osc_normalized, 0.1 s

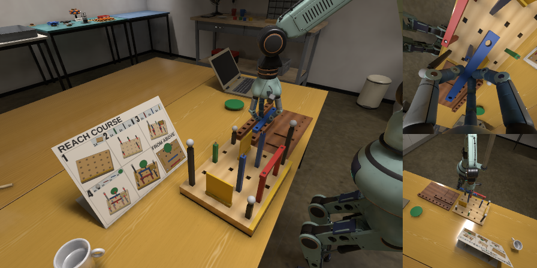R 377 198 978, -6 -1 -100, 100 -1 -6, 13, tips 0 -20 146, 7 9 142, -8 9 142. Base. Camera 182 848 1373, 47 -67 -58, -82 -57 -1

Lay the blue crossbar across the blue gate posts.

[-0.005, 0.136, -0.004, 0.004, 0.005, -0.004, 1.00, 0.000, 0.000, 0.000, 0.000, 0.000, 0.000, 0.000, 0.000, 0.000, 0.000, 0.000, 0.000]
